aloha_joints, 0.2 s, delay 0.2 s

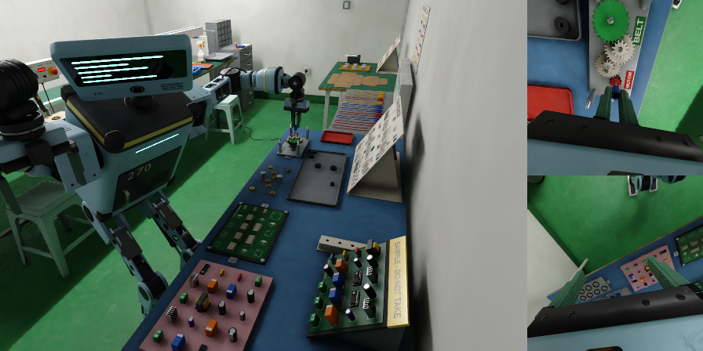R joints 29 123 32 104 130 -105 30, 378 -395 345, 0 0 -100, 0 100 0, 110. L joints 103 110 -71 90 -83 91 -98, 282 699 96, 0 0 -100, -99 -17 0, 14. Torso joints 329. Base. Camera 1027 -575 682, -51 69 -51, 81 59 -2
[1.800, 1.914, -1.244, 1.576, -1.457, 1.583, -1.717, 0.12, 0.508, 2.155, 0.562, 1.809, 2.276, -1.827, 0.522, 1.00, 0.329, 0.000, 0.000, 0.000]

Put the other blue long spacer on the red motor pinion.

[1.792, 1.915, -1.269, 1.581, -1.454, 1.550, -1.717, 0.00, 0.508, 2.155, 0.562, 1.809, 2.276, -1.827, 0.522, 1.00, 0.329, 0.000, 0.000, 0.000]
